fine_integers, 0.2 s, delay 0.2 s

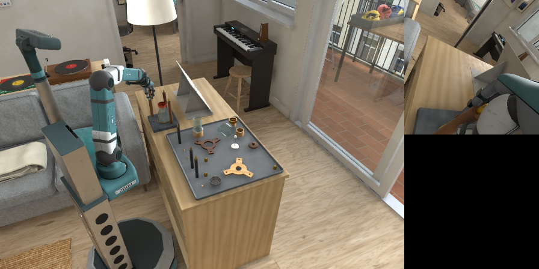R 502 316 212, 0 0 -100, 83 55 0, 9, tips 16 32 124, 21 60 126, 4 52 125. Base. Camera -251 -1056 1094, 51 60 -62, 74 -67 -4
50241,31556,21212,-14823,-27664,-7,881,1554,3213,12407,2099,6020,12563,379,5167,12515,0,0,0

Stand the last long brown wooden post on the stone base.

50231,31512,19094,-14852,-27669,-5,0,1764,4333,12097,2034,4737,12069,381,5274,12572,-1,-1,1
